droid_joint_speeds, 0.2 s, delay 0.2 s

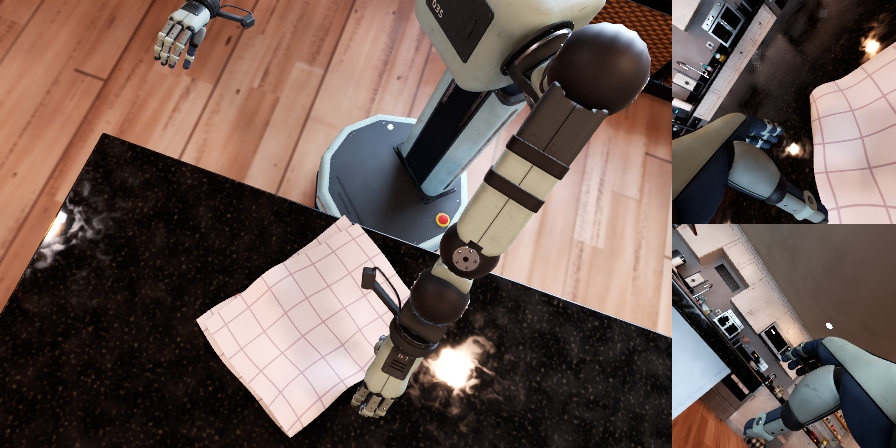R joints 92 56 35 95 -56 -4 -96, 568 -198 926, 64 52 -57, 40 40 82, 74, tips 13 -4 104, 18 83 105, 3 83 105, -10 83 102. L joints 148 11 -27 104 3 -6 12, 514 458 1004, 1 0 -100, -77 -64 0, 81, tips 12 11 103, 18 -89 104, 3 -90 105, -10 -90 102. Torso joints 713. Camera 664 410 1765, -25 -22 -94, -89 44 13

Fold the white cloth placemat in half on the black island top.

[-0.01, 0.00, 0.00, -0.01, -0.01, -0.01, 0.01, 0.08, 0.000, 0.000, 0.000, 0.000, 0.000, 0.000, 0.000, 0.000, 0.000, 0.000, 0.000, 0.000, 0.02, 0.05, -0.03, 0.00, -0.11, 0.02, -0.18, 0.00, 0.000, 0.000, 0.000, 0.000, 0.000, 0.000, 0.000, 0.000, 0.000, 0.000, 0.000, 0.000, 0.000]
